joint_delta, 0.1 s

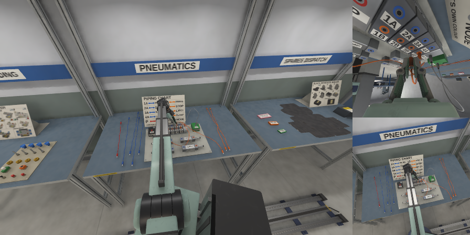R joints 69 86 145 146 -29 -107 122, 193 -666 110, -56 15 -82, -25 -97 -1, 10. Torso joints 712. Base. Camera -22 88 852, 20 -74 -65, -96 -27 0

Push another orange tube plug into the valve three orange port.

R500497500500503505502490 B500500500
